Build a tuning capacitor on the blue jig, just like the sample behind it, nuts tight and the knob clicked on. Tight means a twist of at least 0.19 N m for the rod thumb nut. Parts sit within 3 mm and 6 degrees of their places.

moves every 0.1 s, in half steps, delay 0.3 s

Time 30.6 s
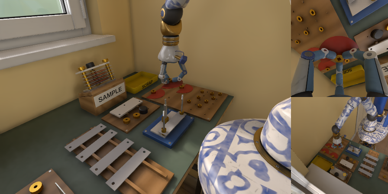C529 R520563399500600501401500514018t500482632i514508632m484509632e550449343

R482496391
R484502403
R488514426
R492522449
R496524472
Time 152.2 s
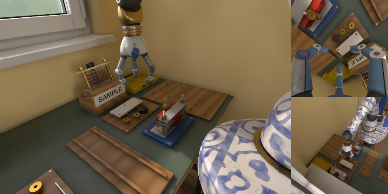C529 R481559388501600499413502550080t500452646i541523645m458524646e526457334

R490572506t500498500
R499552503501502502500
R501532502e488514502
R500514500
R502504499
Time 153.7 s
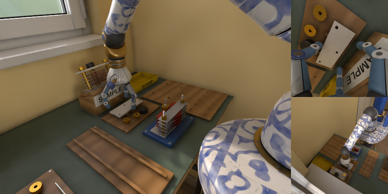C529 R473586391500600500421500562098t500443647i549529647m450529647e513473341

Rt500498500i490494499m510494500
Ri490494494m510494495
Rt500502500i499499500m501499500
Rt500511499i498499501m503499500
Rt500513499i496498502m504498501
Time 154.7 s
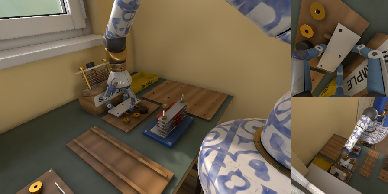C529 R473587391499600500421499561068t500454647i534521646m466522646e513473342

R504438500
R509414495
R522400485
R541402475
R563426457
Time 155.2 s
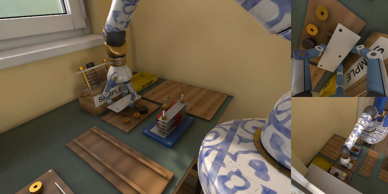C529 R474575391499600501421499561067t500454647i533521646m466521646e517466338

R582452442i497494499m502494499
R596476434
R600492434
R594500439
R584504445
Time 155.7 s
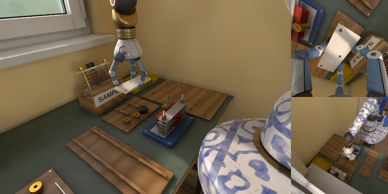C529 R490558380499600501421498561067t500454647i533521646m466521646e535448326

R568512457i499494499
R548520468
R527522482
R510520494m501494500
R502512499
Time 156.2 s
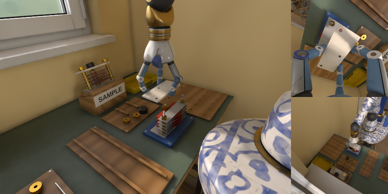C529 R512560365499600501421498561067t500454647i533521646m467521646e550441319

R500504500499500498500
hold
hold
R499504498
R501508497500502500500
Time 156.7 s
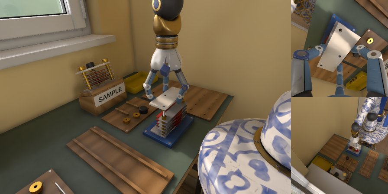C529 R513563364500600500421500561067t500454647i533520646m466521646e549442320

R501514497
R500518500
R500512500
hold
hold
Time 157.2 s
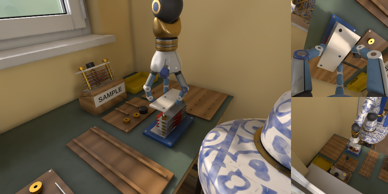C529 R513566363500600500421500562067t500454647i533520646m466521647e546443321

hold
R501506502
R501512502
R498512501
R498510501t500507499i499496500m501496499
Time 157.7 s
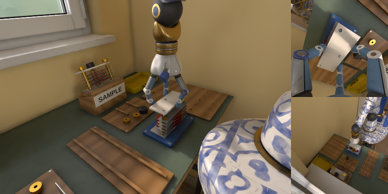C529 R513567363500600500421500562067t500454647i533520646m466521647e546443321

R500506500t500502500i500499500m500499500
Rt500499500i500500501m499501500
Ri501501501
Rt500499500i502501501m498501500
Rt500498500i503501500m497501500
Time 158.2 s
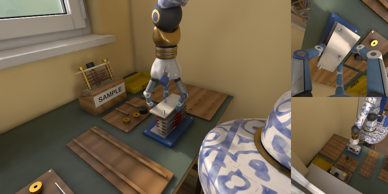C529 R513570364500600500421500562068t500453647i534520646m466521646e544444323

Rt500497500i503502500m496502500
hold
Rt500499500i505502500m496502500
Rt500501500i505502500m496502500
Ri505502500m496501500
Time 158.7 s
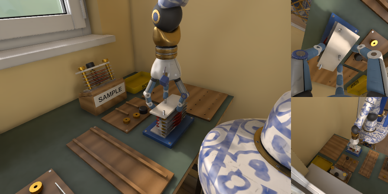C529 R513570364500600500421500562076t500449647i537523647m462523646e544444322

Rm497501500
R500498500
R500486500
R500468500i501500500m499500500
R500450500500498500500
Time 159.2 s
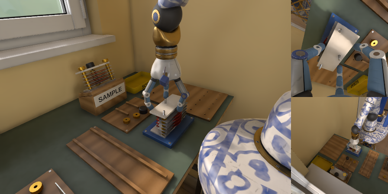C529 R513569364500600500421500562082t500450647i542525647m458525646e544444322

R496440500500496500500t500503500i498498500m502498500
R478456501500486500500t500508497i493496496m507496496
R456480504499474498500t500512492i490494492m510494492
R425498506499456498500t500512490i490494489m511494489
R403510507500444500500t500512489i489494490m511494490e430528515
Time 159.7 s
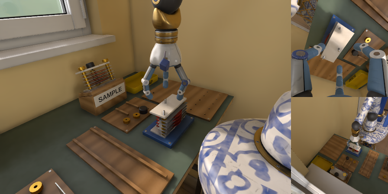C529 R510557364499600500417499555071t500456645i538522645m462522644e551441318

R394526508500438500500t500510493i490494494m510495494
R396542507501440502500i496498497m503498497
R421566506499456503500t500503499i498499499m502498499
R450582505499470503500t500501501i498499499m501499499
R474582503499482503500t500494504i494497498m505497498
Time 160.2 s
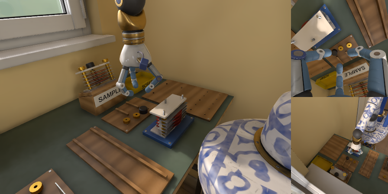C529 R486562366501600500401501511040t500472633i524514633m476514633e533449324

R489570501t500494503i498499500m502499500
R498548501t500503498
R500528500501500502500
R500512500
hold
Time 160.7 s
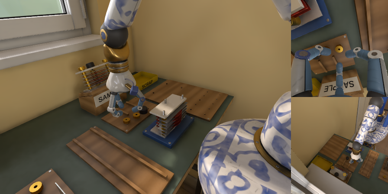C529 R479582367500600499400500496037t500471634i522513633m478513632e521459331

hold
R503518498
R503536498
R502536499
R502528499t500502500i498498500m502499500
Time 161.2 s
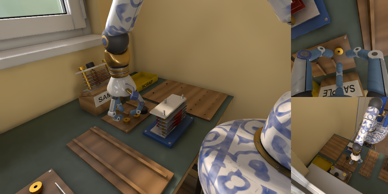C529 R479584367500600500400500496035t500474633i522513633m478513633e520461332

R502516499t500504500i496497500m504498500
R500508500t500504500i495497500m504498500
R500504500t500504500i495498500m504498500
Rt500503500i495498500m504498500
Rt500503500i495497500m504497500
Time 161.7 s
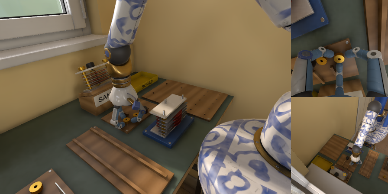C529 R479591367500600500400500496028t500477633i519511633m481511633e517464334

Rt500499500i500500499m502499500
Rt500502498i496497497m504498497
R500498500t500505496i492495494m508496494
R500486500m507496495
R500470500
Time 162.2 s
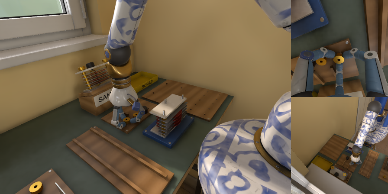C529 R479591367500600500400500496022t500479632i516509632m484509632e517464334

R501444497
R500418496500496500500i494496496
R507402492500482500500i493496496
R516400488500464500500t500506497i492495495m508496495
R532418484500442500500i491495494m509495495
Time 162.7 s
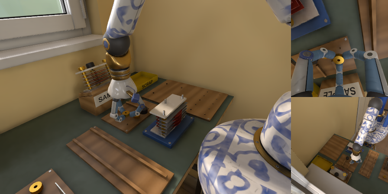C529 R480577366499600500400499493021t500480632i515508632m484509632e523458330

R544440477502422499500t500507497
R550466474501412497500
R550486471499406498500m509495494
R550496471499404498500
R550500471499404498500
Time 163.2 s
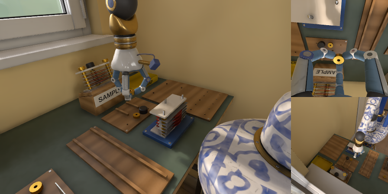C529 R488560361499600501420500440020t500480632i515508632m484509632e540446324

R550500471499402498500
R550500474500404500500
R550500474500410500500
R545502474501418497500
R533512481501434497500
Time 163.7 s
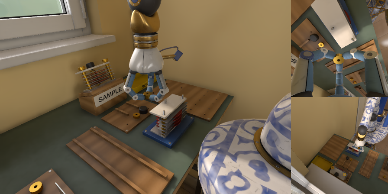C529 R503560353499600500507500400020t500480632i515508632m485509631e552441321

R523520487500454500500
R512522493497476499500
R505520497499492498500
R500512500500498500500t500505497i493495495m507495496
R500502500t500504497i494496496m505496497
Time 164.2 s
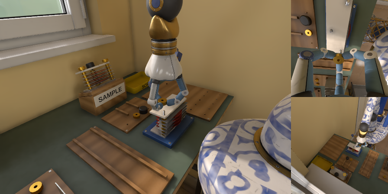C529 R509564348500600500550500414020t500480632i515508632m485509631e556440319

hold
hold
R502504499
R503510498
R503514498
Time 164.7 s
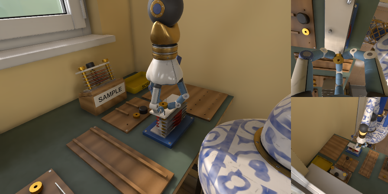C529 R510565348500600500551500414020t500479632i515508632m484508632e555440320

R500516500
R500516500
R498514501
hold
Ri494495496m506496496
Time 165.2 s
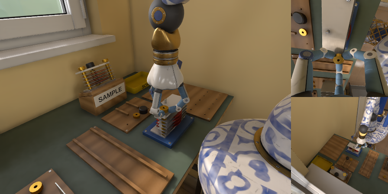C529 R510569348500600500551500414020t500480632i515508632m484508632e553441322

Rt500505498i493494496m508496496
Rt500506497i492494494m509495495
R498502501500506500500i491494494
R499502503500532500500t500506497e492500493
R499502503500564500500
R498502501500590500500
R499500503500608500500
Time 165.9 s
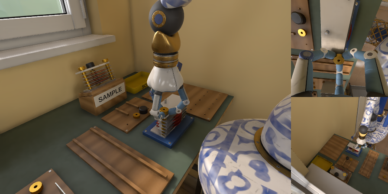C529 R510570348500600500547500412020t500480631i515508631m485509631e552441322

R499500503500616500500
R499500503500618500500
R499500503499620498500
R499502503498618501500m508493495
R501502502498618501500
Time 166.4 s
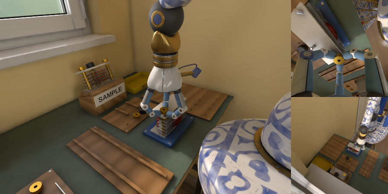C529 R510570348499600500457500410020t500481631i515508631m485510631e550441319

R501500502500620500500
R501502502499618498500
R503502501498620501500
R503500501498618501500
R503500501500618500500
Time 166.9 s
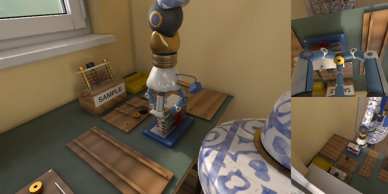C529 R511570348500600501400500499020t500480631i515508631m485509631e548441317

R503502501500618500500e486502483
R502502499500618500500
R502500499500620500500
R502500499498618501500
R501502497498618501500
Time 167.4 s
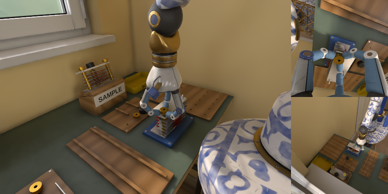C529 R511570348500600500454499589020t500480631i515508632m485509631e545442314

R501500497500620500500
R501500497500620500500
R498500497500618500500i490495494m507492495
R499502498500618500500
R499502498500618500500e478510469
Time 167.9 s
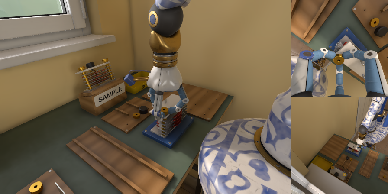C529 R510570347500600500568500574020t500480631i515508632m485509631e543442310

R499502498500618500500
R497500499500614500500t500504498i493496496m506495496
R497500499500586500500t500501500i497498499m502498499
R497500499500554500500t500499500i501500500m500500501
R497500499500528500500i501500500m499500500
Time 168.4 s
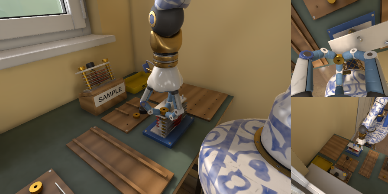C529 R510570348499600500599500483020t500480631i515508631m484509631e537445302

Rt500498500i501501500m498500500
Rt500497499i501501499m498500499
Rt500496499i503502499m497501499
R500500500500496500500t500498500
R500500500500470500500
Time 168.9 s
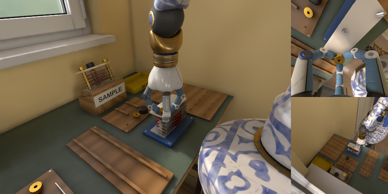C529 R510570348499600500586501449025t500478631i517510632m482510632e536446300

R500500500500440500500t500500501i502501501m499501501
R500500500500412500500i502501501m499501501
R500500500500392500500m499501501
R500500500500386500500t500500501
R500500500500386500500
